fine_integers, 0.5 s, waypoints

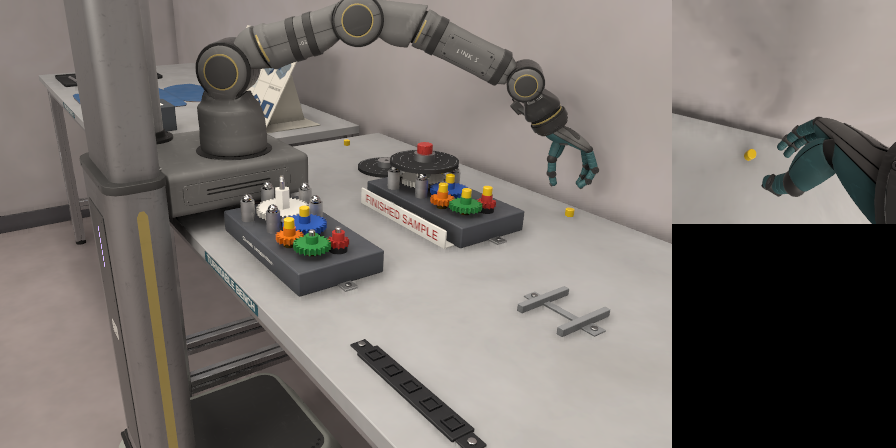R 567 -402 80, -1 1 -100, 81 -59 -1, 36, tips 12 15 105, 18 64 105, 4 64 105. Base. Camera -381 -1094 457, 48 78 -40, 85 -53 0
56708,-40229,7967,-27938,-14170,18,3622,1207,1515,10478,1793,6427,10536,368,6367,10508,0,0,0

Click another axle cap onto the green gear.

59522,-40137,2082,-28003,-14201,-42,3627,1218,1492,10479,1790,6432,10533,350,6426,10586,-5,1,0
